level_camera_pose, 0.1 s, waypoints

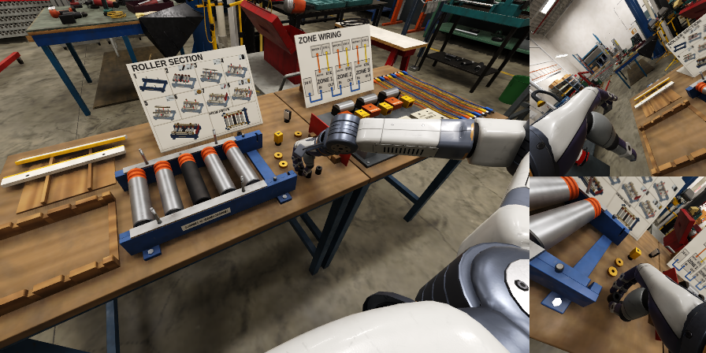R 116 497 505, -1 100 0, -45 0 89, 12, tips 15 31 124, 24 58 126, 6 57 125, -10 42 56, -22 42 51. L -530 172 89, -19 91 38, 41 42 -81, 96, tips 15 12 123, 21 -106 124, 4 -106 125, -13 -107 122, -28 -104 102. Base. Camera 546, 0 72 69, 100 0 0
R529624376499600500455500589012t500500500i500500500m500500500r500500500l500500500 L368543272481591538541542419096t500500500i500500500m500500500r500500500l500500500 B500500500

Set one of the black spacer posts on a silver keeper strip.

R529623376500600500455500589000t502512497i498492497m500497498 L368543272481591537541542419096
